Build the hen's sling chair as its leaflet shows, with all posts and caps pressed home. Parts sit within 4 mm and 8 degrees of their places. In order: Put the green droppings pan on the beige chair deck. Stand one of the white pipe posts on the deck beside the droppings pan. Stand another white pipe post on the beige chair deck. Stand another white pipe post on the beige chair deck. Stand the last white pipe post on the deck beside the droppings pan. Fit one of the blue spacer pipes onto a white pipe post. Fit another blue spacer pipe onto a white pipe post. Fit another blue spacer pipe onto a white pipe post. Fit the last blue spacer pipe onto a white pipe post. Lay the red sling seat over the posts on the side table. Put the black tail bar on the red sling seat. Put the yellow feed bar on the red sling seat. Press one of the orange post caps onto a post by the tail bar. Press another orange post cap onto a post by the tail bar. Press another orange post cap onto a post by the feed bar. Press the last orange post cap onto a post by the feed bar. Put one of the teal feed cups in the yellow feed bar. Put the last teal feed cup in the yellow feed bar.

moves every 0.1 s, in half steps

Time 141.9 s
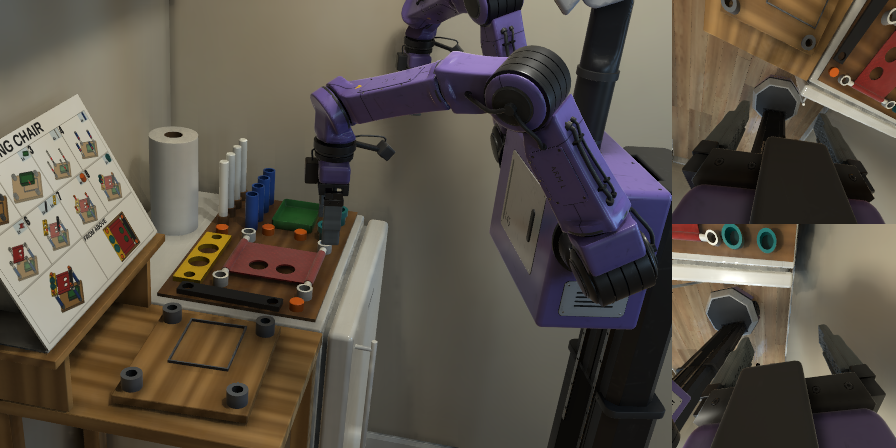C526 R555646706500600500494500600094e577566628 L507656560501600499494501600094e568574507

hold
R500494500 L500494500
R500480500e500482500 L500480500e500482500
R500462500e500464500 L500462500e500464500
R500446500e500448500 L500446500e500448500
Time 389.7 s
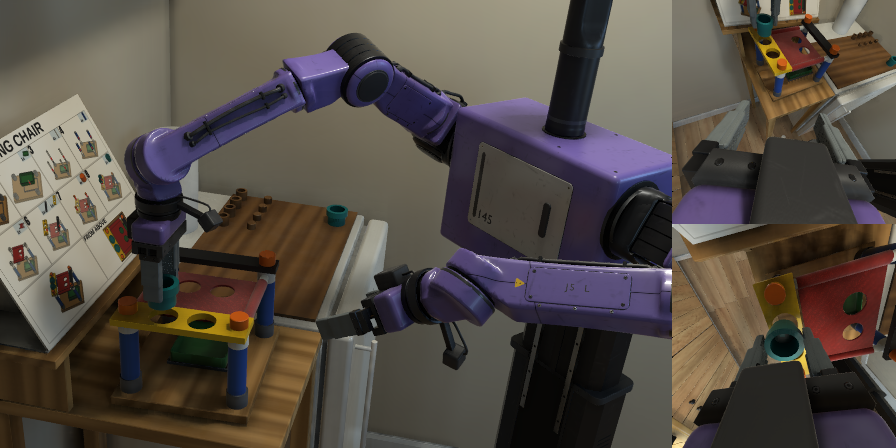C526 R444669522500600500521500598052e515586558 L515651487439558554567500574094e626605429

R500524500
R500516502
hold
hold
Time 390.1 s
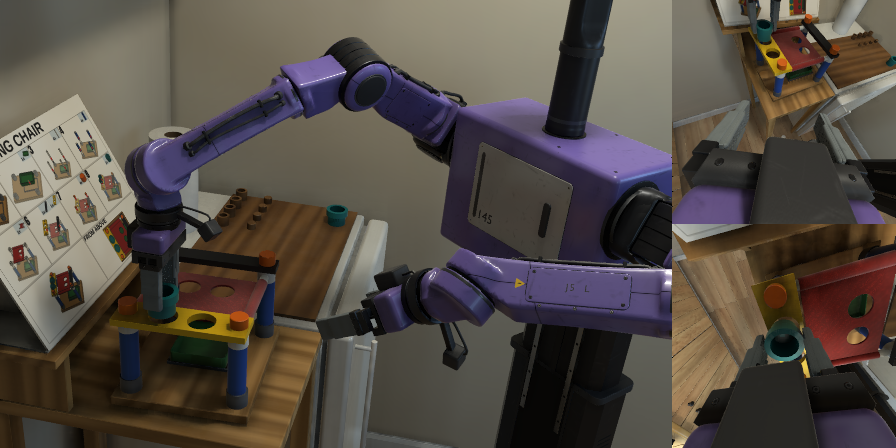C526 R444672522500600500521500598052e514588558 L515651487439558554567500574094e626605429

R500500500
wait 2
R502502500
R502504502
R504506502
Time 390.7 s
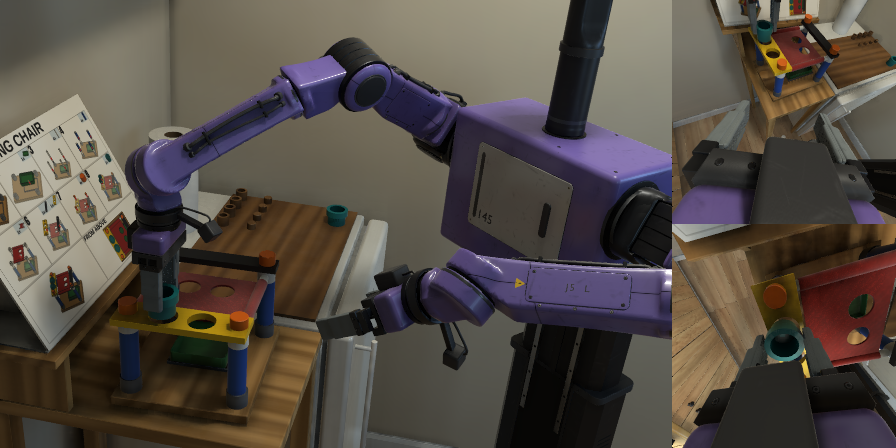C526 R444672522500600500521500598052e514588558 L515651487439558554567500574094e626605429

R504506502
R504506502
R502508502
R502508500
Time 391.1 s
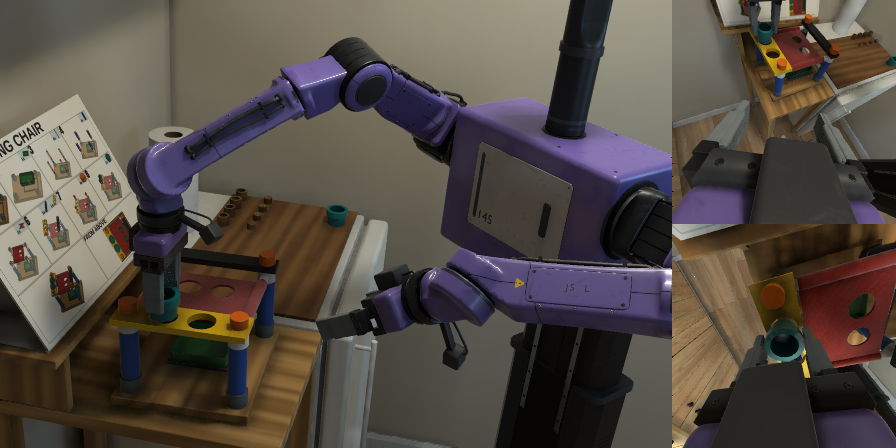C526 R445673523500600500521500598052e514588558 L515651487439558554567500574094e626605429

R502510500
R502508500
R502508500
hold
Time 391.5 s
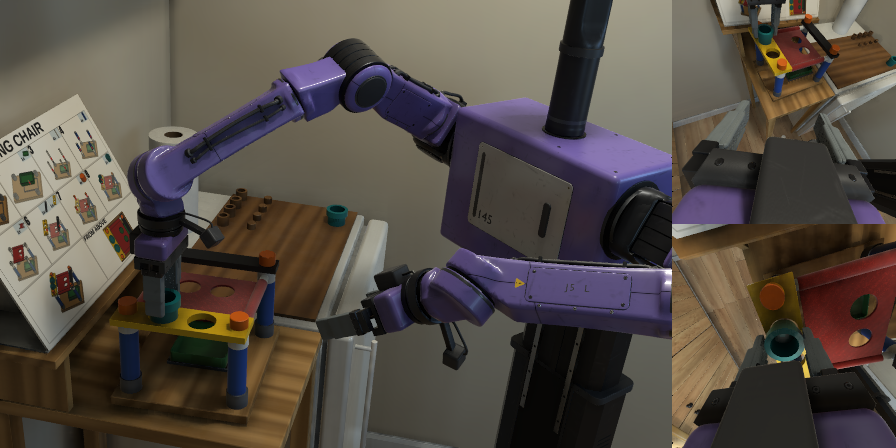C526 R445675523500600500521500598052e514588557 L515651487439558554567500574094e626605429

hold
R502500500
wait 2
R500502500
R500506502
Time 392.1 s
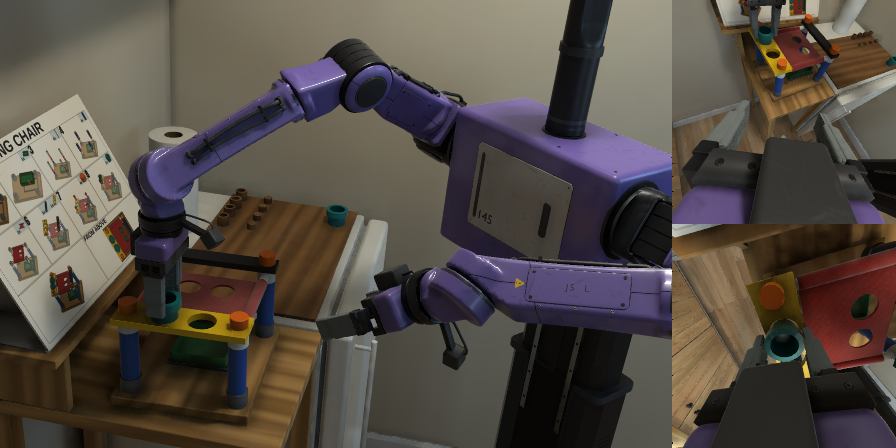C526 R445675523500600500521500598052e514588557 L515651487439558554567500574094e626605429

R500512502
R500514504
R498516502
R498514502
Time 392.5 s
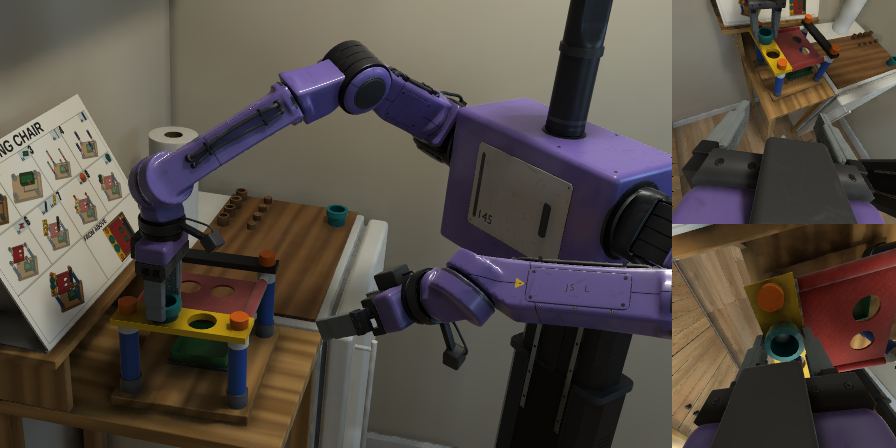C526 R445677523500600500521500598052e514589557 L515651487439558554567500574094e626605429

R496514500
R498512500
R498512500
R500510500
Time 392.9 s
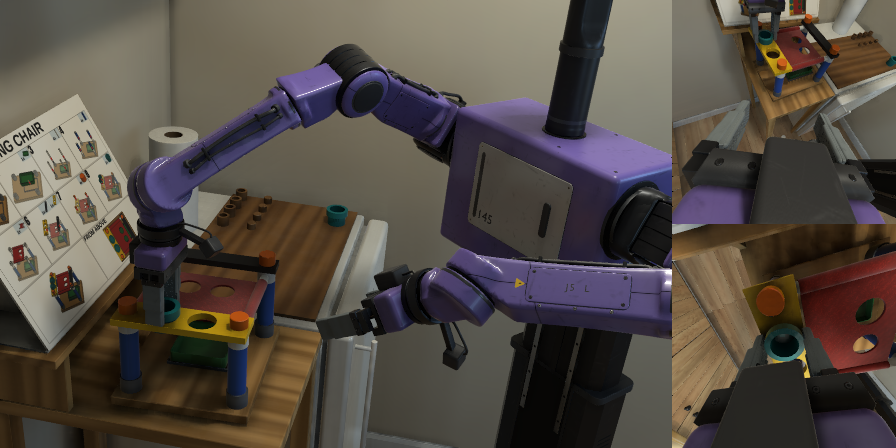C526 R444679523500600500521500598052e513590557 L515651487439558554567500574094e626605429

hold
hold
R500502500
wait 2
R500502500500500500522
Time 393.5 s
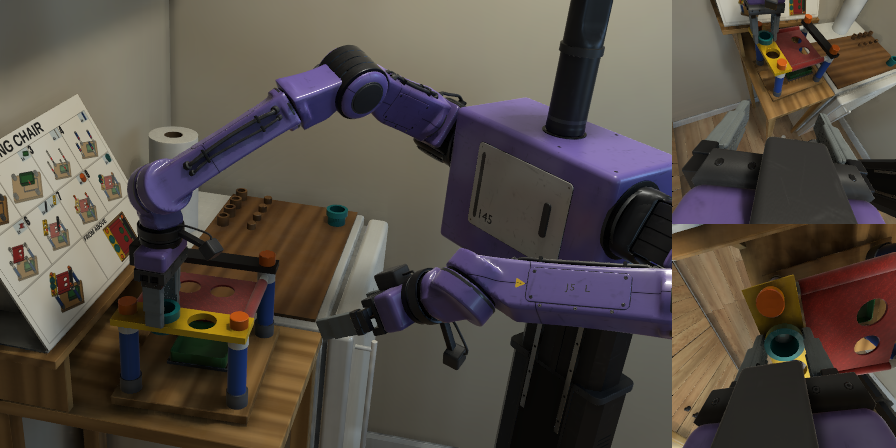C526 R444680523500600500521500598052e513591557 L515651487439558554567500574094e626605429

hold
hold
hold
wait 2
R500494502
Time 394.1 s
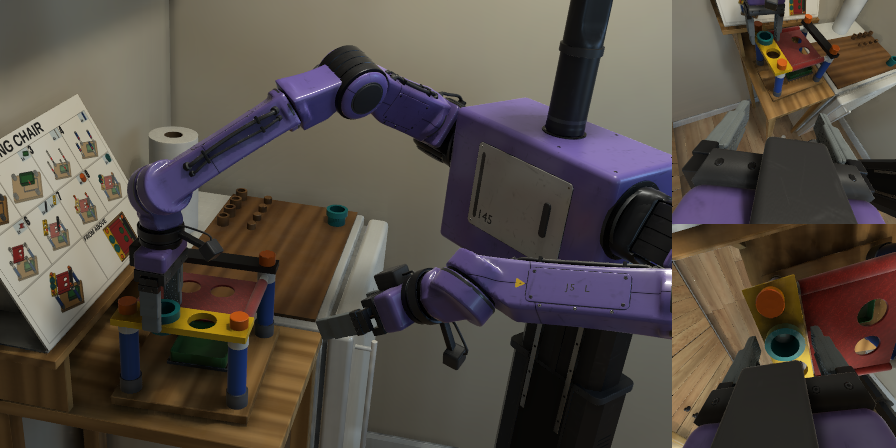C526 R444680523500600500521500598074e513591557 L515651487439558554567500574094e626605429

R502486502
R502466502
R503448506
R513444531
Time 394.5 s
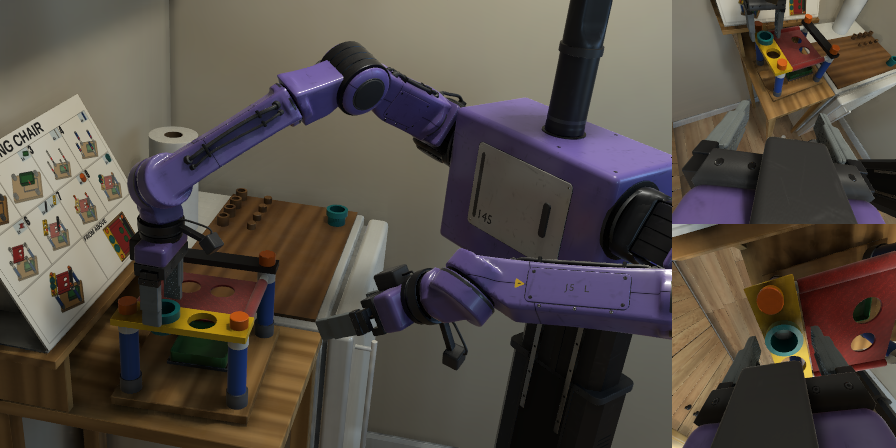C526 R444676523500600500521500598074e514588557 L515651487439558554567500574094e626605429

R526452563500502500500
R541470598500504500500e545424528
R550484623500506500500
R555496636500506498500
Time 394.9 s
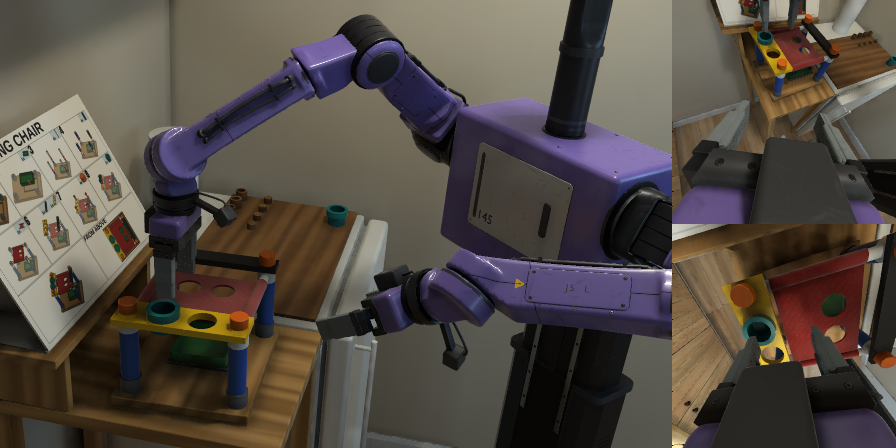C526 R449670535500600499523501597074e520578562 L515651487439558554567500574094e626605429

R557500640500506498500
R557504636502506498500
R557504634502506498500
R557504636502506500500
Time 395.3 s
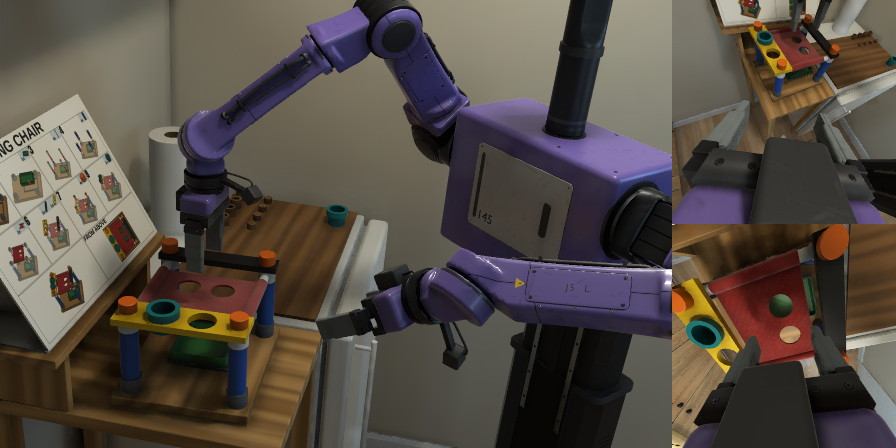C526 R458671556500600499526501597074e526568569 L515651487439558554567500574094e626605429

R559500638500506500500
R557498640500506500500
R555498636500506498500
R555498638502506498500
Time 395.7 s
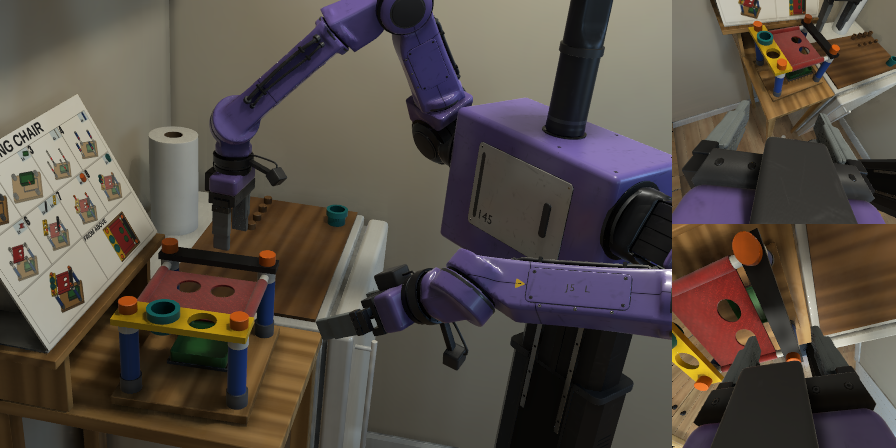C526 R466670577500600499529501596074e530561579 L515651487439558554567500574094e626605429

R557498640502506498500e527472553
R559502638502506498500
R559510636
R560520632502504500500
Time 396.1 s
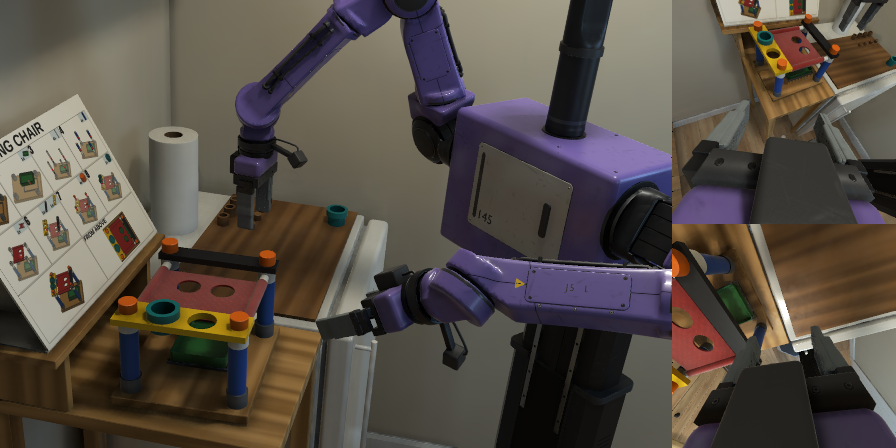C526 R475671598500600499532501595074e534556588 L515651487439558554567500574094e626605429

R558530632e497494554
R553534634e486500539
R551534636e473508526
R551534636e465512531
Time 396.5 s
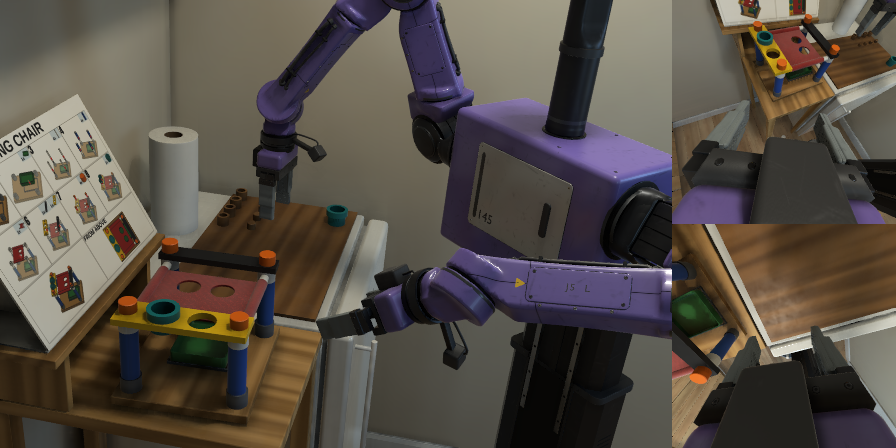C526 R484675618500600499533501594074e533556596 L515651487439558554567500574094e626605429

R551538638e460516544
R555540638e453520552
R559542640e452526562
R559544638e452530566
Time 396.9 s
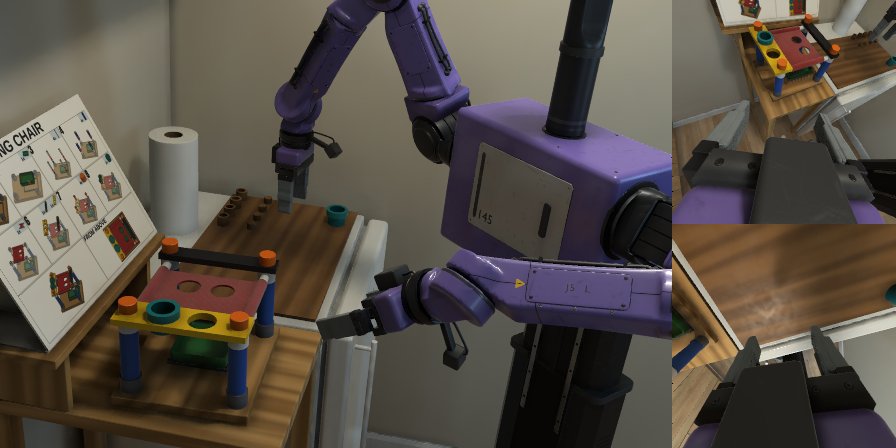C526 R492681639500600499533501594074e527558604 L515651487439558554567500574094e626605429

R559546638e453536576
R557544638e451544576
R557542640e454548580
R553538642e456554578
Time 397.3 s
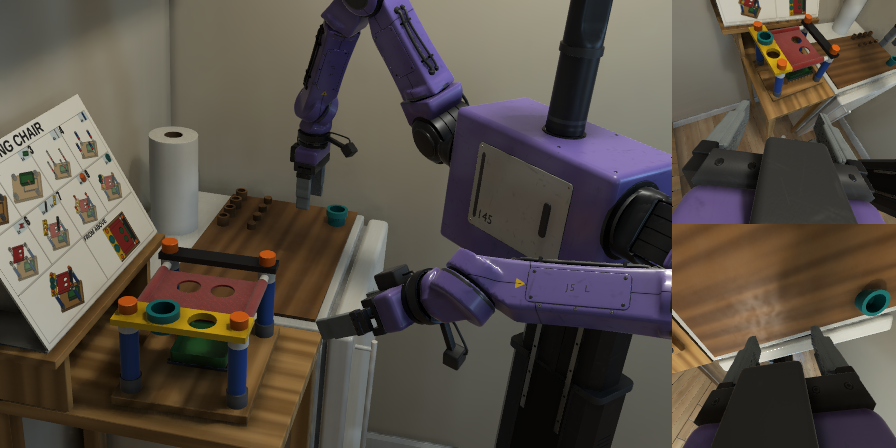C526 R501688659500600498533502594074e520564616 L515651487439558554567500574094e626605429

R551536643e460558581
R553534644e459566576
R555534640e466570579
R554534630e475570576
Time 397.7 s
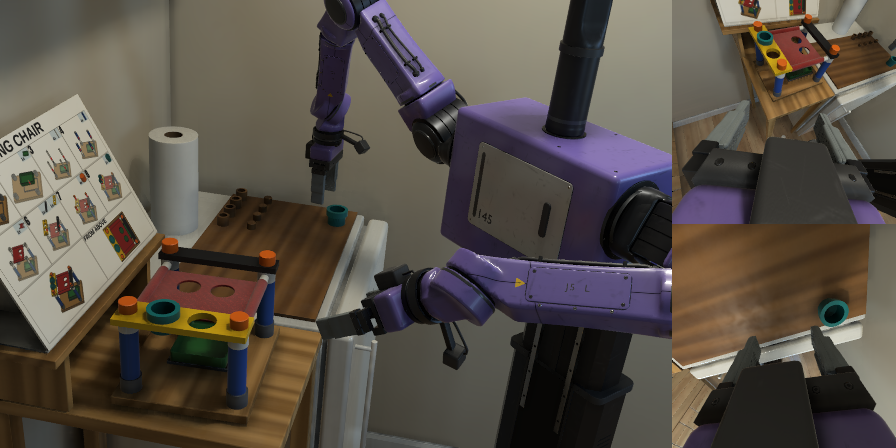C526 R509694680500600499533501594074e513573628 L515651487439558554567500574094e626605429

R547534615e479568568
R538536590e486560559
R528536569
R518540546
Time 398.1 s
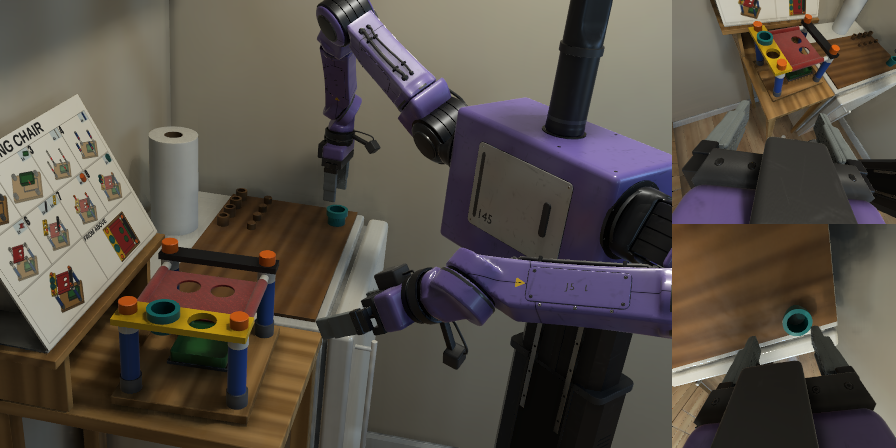C526 R515700695500600499533501594074e511583639 L515651487439558554567500574094e626605429

R513540531
R506544519
R505546511e494536522
R502546504e487538515
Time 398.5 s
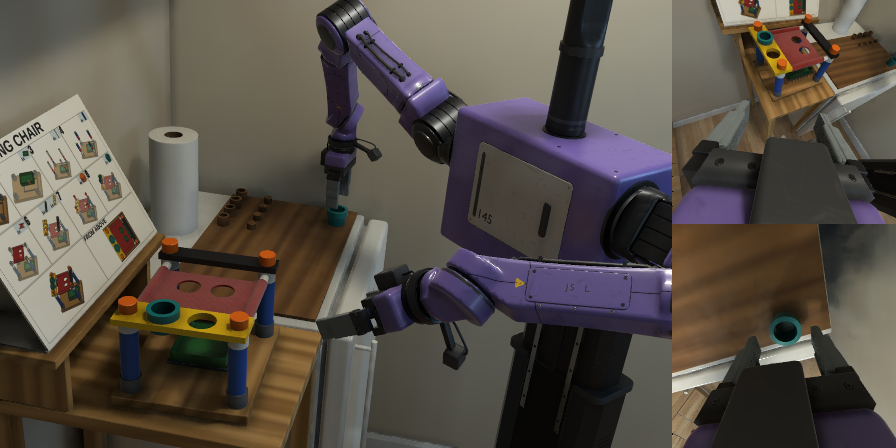C526 R517706699500600499533501594074e511588644 L515651487439558554567500574094e626605429

R502544502
R500538500
R500532500
R500520498500500500500
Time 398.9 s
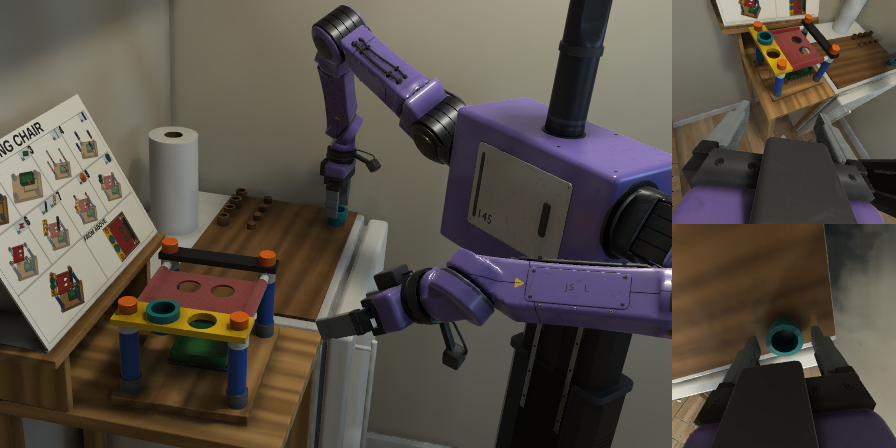C526 R517713700500600500533500594074e510593646 L515651487439558554567500574094e626605429

R500510500
hold
hold
R500500500
hold
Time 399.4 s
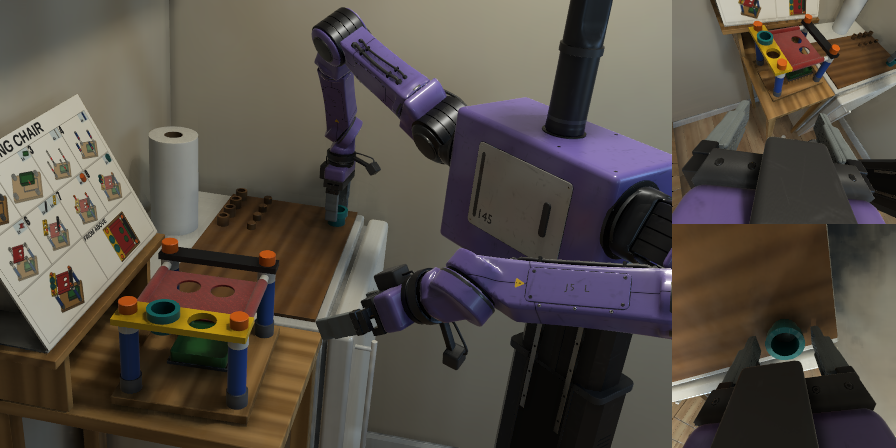C526 R517714699500600500533500594074e510594646 L515651487439558554567500574094e626605429

R500500500500500500460
R500500500500500500460
R500500500500500500460
R500500500500500500490
R500500500500500500490
R500500500500500500490
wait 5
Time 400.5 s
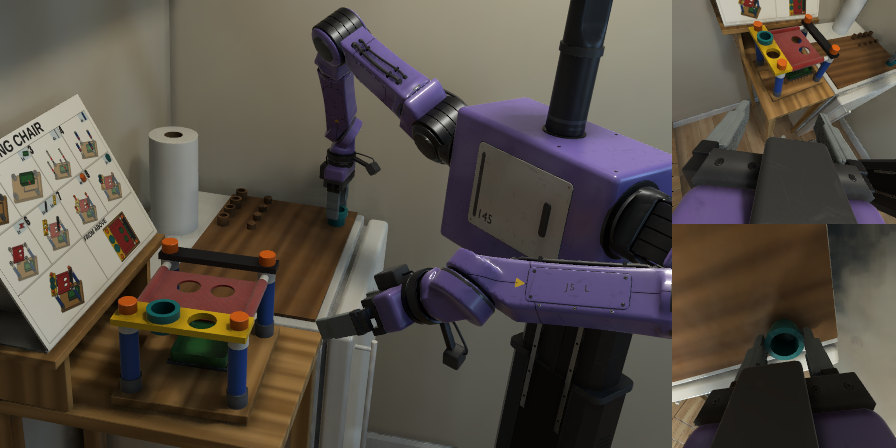C526 R517714699500600500533500594052e510594646 L515651487439558554567500574094e626605429

Re515492509
Re527484517
Re534480521
R500498500e534480521
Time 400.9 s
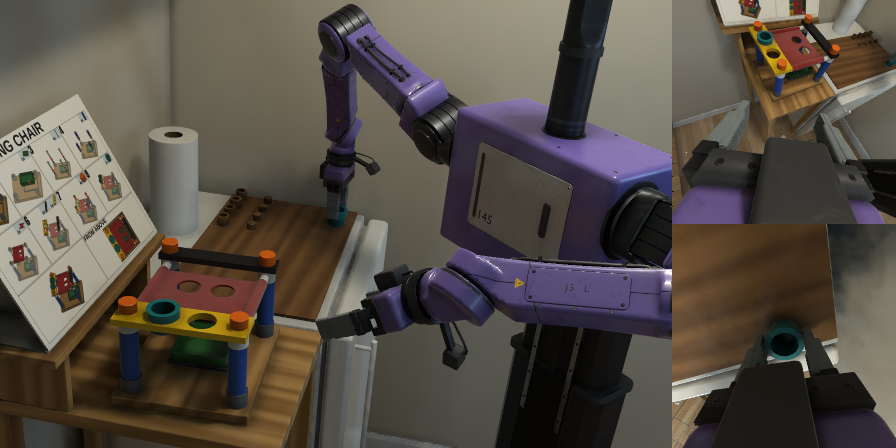C526 R517714699500600500533500594052e513593648 L515651487439558554567500574094e626605429

R500494498e529482515
R500484498e522480506
R500466498
R500448498
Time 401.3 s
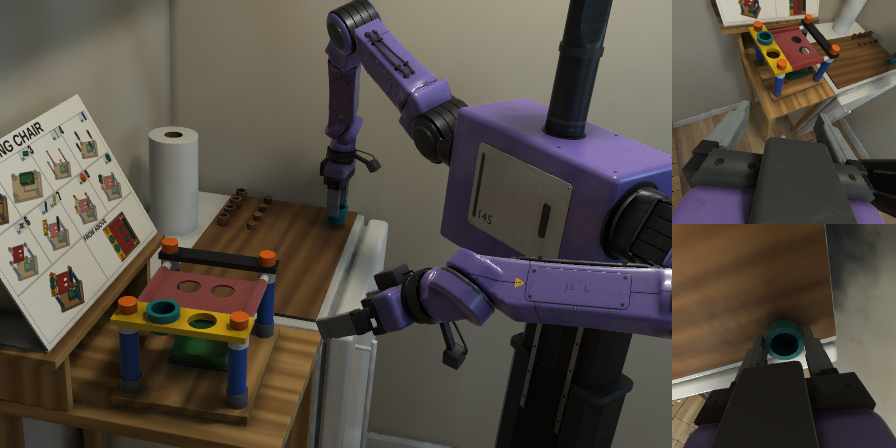C526 R517711699500600500533500594052e516589650 L515651487439558554567500574094e626605429

R494426483
R488412463500498500500
R474410431500496500500
R465418404498494500500
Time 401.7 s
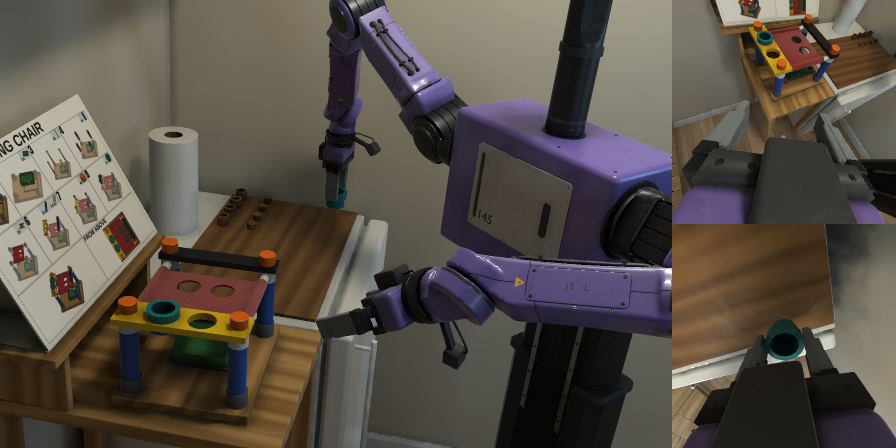C526 R514699694500600501532500595052e517580642 L515651487439558554567500574094e626605429

R457430383498494500500
R454440373498494498500
R454446367498494498500
R455446363498494500500
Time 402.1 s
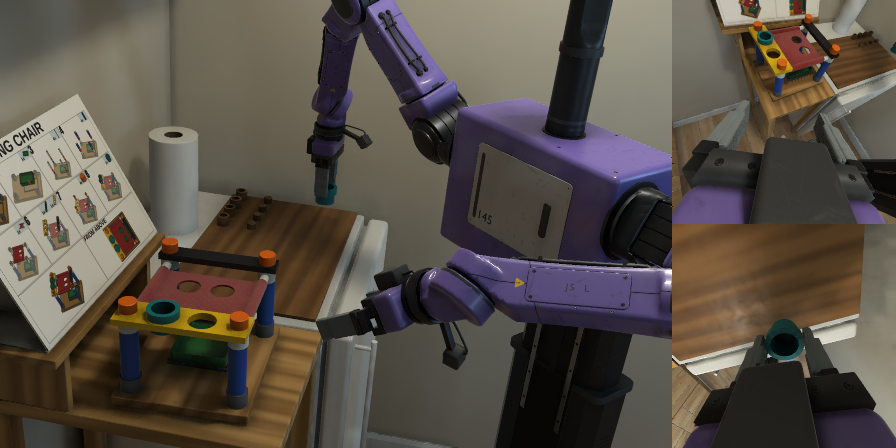C526 R507689675500600501529499596052e517569625 L515651487439558554567500574094e626605429

R457446363498492500500e514454371
R457444363498492500500
R457446365498492500500
R456448367498494500500
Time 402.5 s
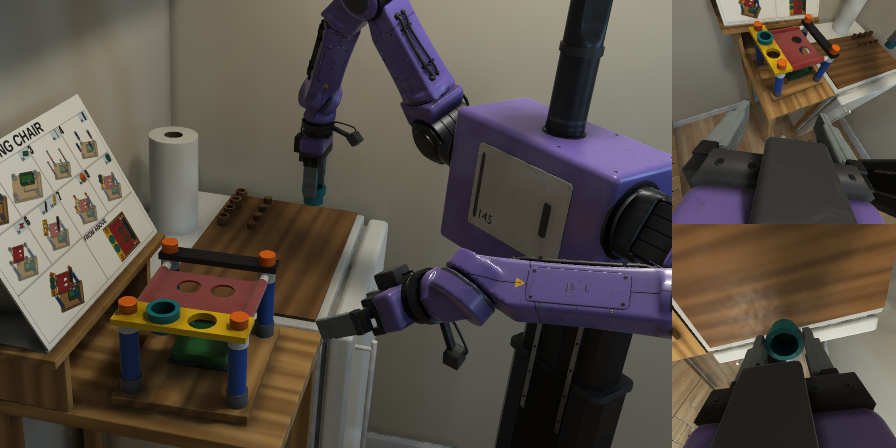C526 R501680654500600501525499597052e520562605 L515651487439558554567500574094e626605429

R456446369498494500500
R456444367498494500500
R455444365498494500500e564496380
R453446363498494500500e567502388
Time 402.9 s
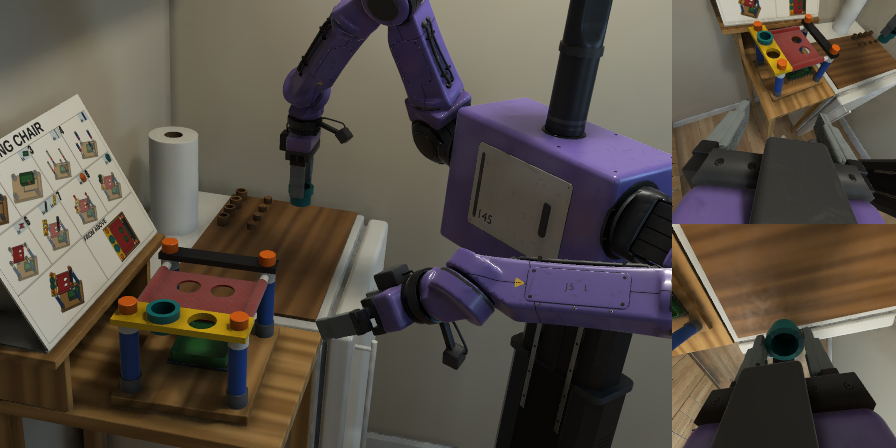C526 R494672634500600501522499597052e528560585 L515651487439558554567500574094e626605429

R455450365498494500500e568508400
R457454365498492500500e568510416
R459460365e568506440
R459466363498494500500e563496472
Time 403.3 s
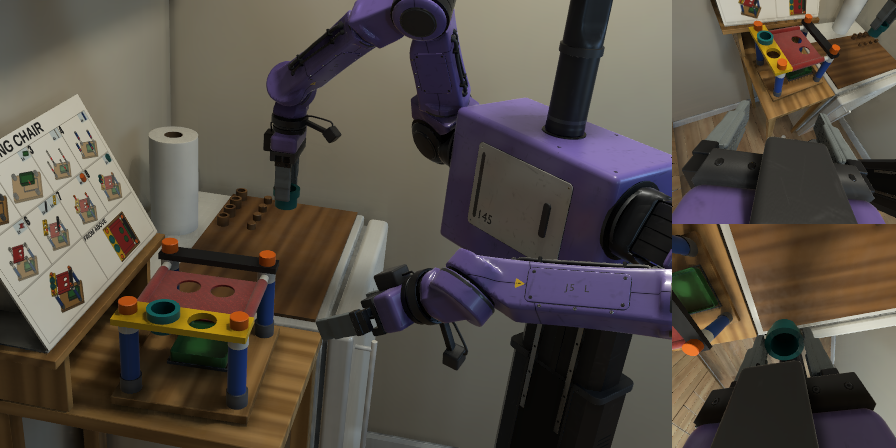C526 R487665613500600501519499598052e539561570 L515651487439558554567500574094e626605429

R459474357e554486499
R458482353e538482518
R458490349e520482526
R456496347e501486528
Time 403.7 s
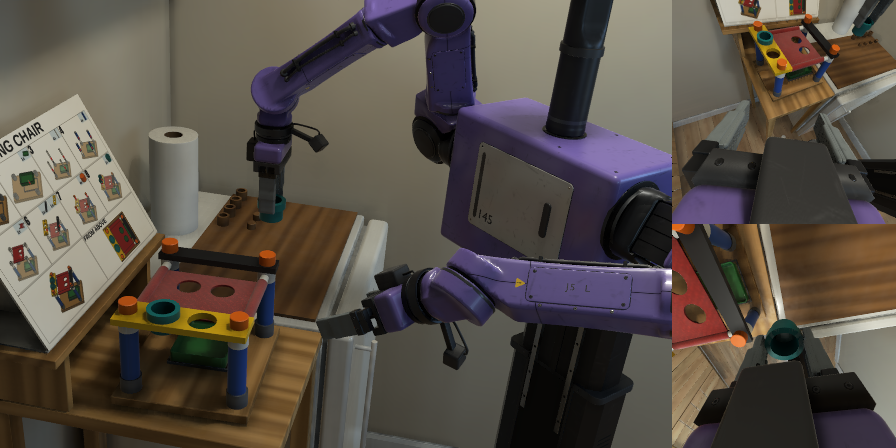C526 R481662591500600501518499598052e546559570 L515651487439558554567500574094e626605429

R456498347e486494521
R454498347e473502511
R454498347e464508503
R454500347e456514494
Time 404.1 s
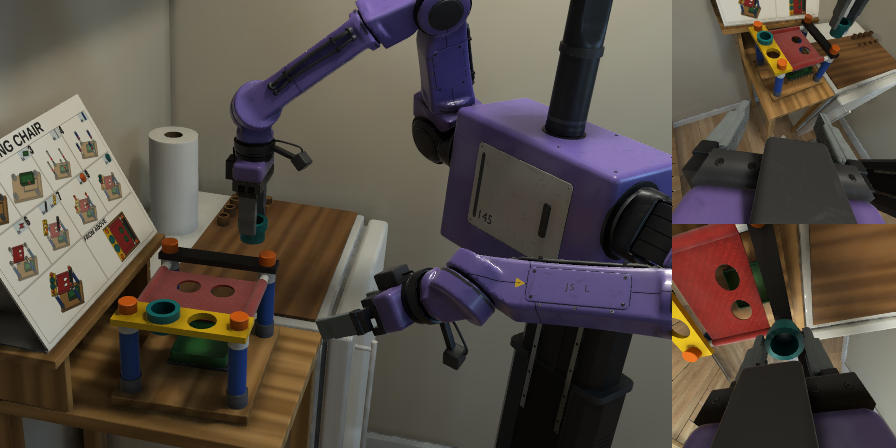C526 R474662569500600501518499598052e544559572 L515651487439558554567500574094e626605429

R456500347e449520491
R456500347e448528481
R452498349e442534480
R452498353e441544470
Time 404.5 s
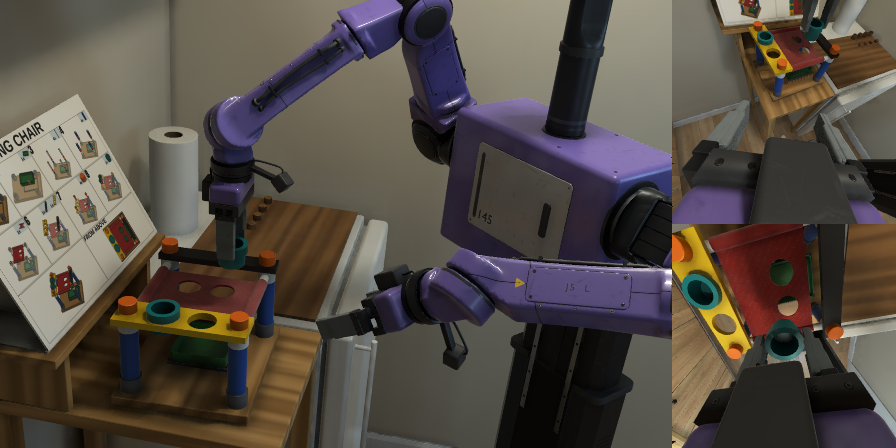C526 R467662546501600501518499598052e536563569 L515651487439558554567500575094e626605429

R455500359e443548466
R462502370e447548471
R472506393
R478512416
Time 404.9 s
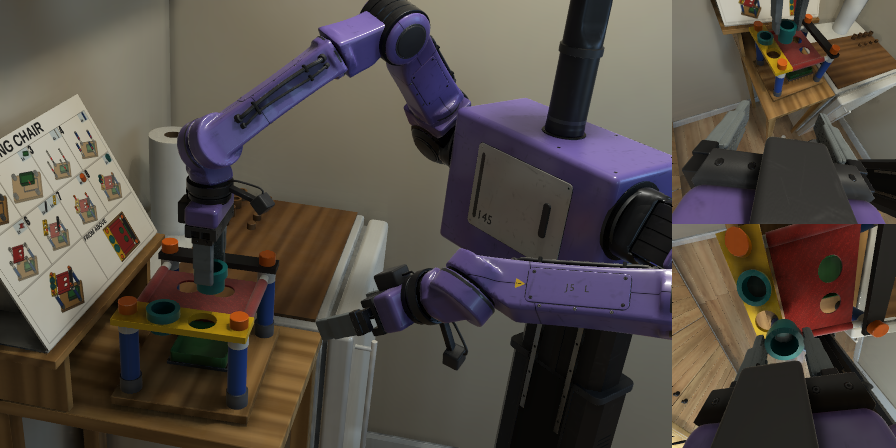C526 R462663527501600501518499598052e528570564 L515651486439558554567500575094e626605429

R483520442
R489528463
R492534477
R495534487
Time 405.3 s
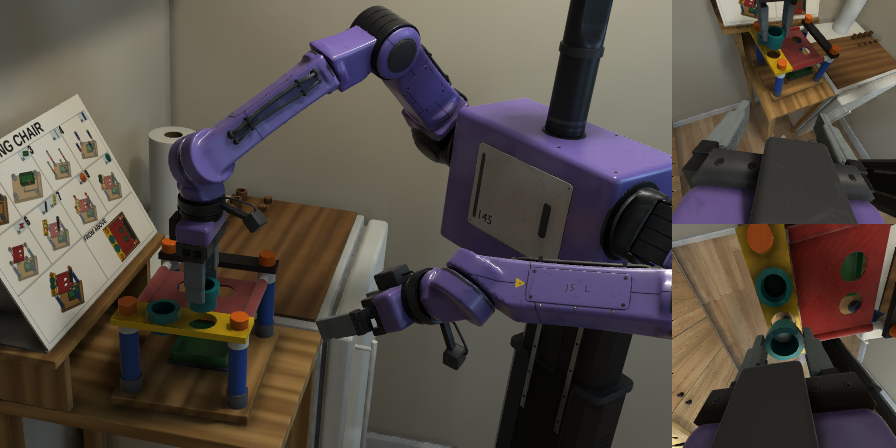C526 R460667521500600500518500598052e524575561 L515651487439558554567500574094e626605429

R499532494
R500526498
R502518500
hold
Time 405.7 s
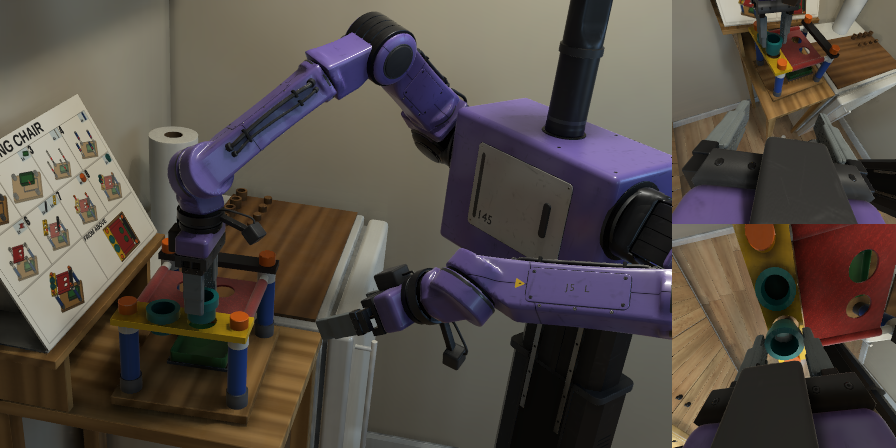C526 R460671520500600500518500598052e523577559 L515651487439558554567500574094e626605429

hold
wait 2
R500502502
R500504502
R500506502
